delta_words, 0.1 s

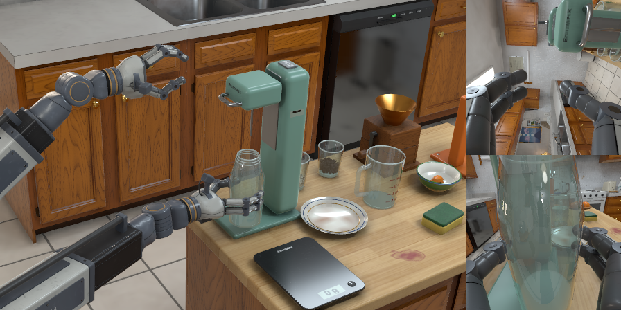R 68 931 1504, 82 0 57, 57 0 -82, 74, tips 0 -48 145, 12 43 146, -12 43 147. L -96 639 1535, 85 0 52, 0 100 0, 39, tips 0 29 145, 12 -27 147, -12 -27 147. Camera 1930, 2 49 87, 100 -4 0

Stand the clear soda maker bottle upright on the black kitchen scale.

R right 7 near 21 cw 1 close 15t500522498i500482498m500482498 L right 0 open 1t500500500i500499500m500499500
